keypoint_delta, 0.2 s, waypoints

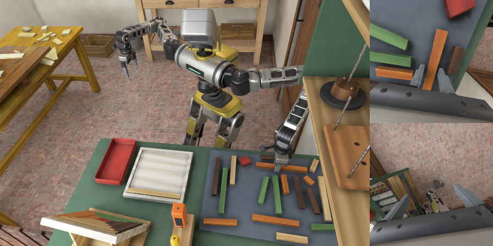R -393 874 1299, 0 100 0, 27 0 96, 110. L 333 1018 673, 0 100 0, 19 0 98, 34. Base. Camera 1049, -6 72 69, 100 8 0

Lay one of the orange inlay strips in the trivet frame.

L500500500496500478504500521
